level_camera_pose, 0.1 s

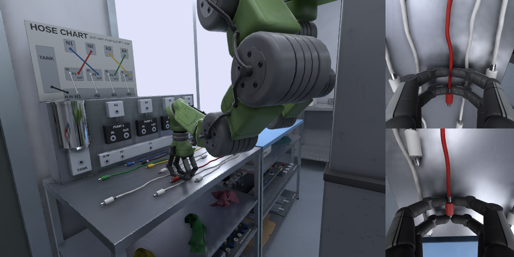R 228 313 1026, 2 100 2, -76 0 65, 9, tips 18 -13 130, 18 12 131, -18 9 129, -18 -9 129. L -55 314 687, -2 100 -2, 77 0 -64, 2, tips 18 10 131, 18 -8 131, -18 -10 130, -18 10 130. Base. Camera 1163, -1 18 98, 100 5 0
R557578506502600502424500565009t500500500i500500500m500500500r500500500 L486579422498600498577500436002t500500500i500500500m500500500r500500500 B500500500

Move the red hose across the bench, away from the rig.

R557579506502600502424500565008t500499500 L486579422498600498577500436006t500505499i500495498m500495499r500504499
